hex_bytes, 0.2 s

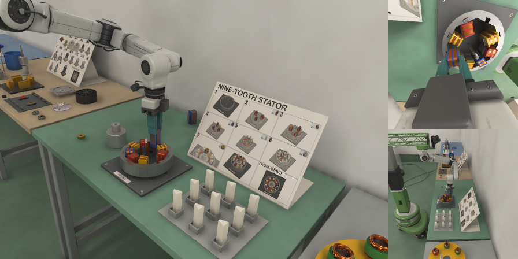R -112 486 933, 0 100 0, -39 0 -92, 28. Base. Camera 616, 2 46 89, 100 -5 0

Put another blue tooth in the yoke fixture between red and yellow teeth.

8037FC84D800800800FFF800800800
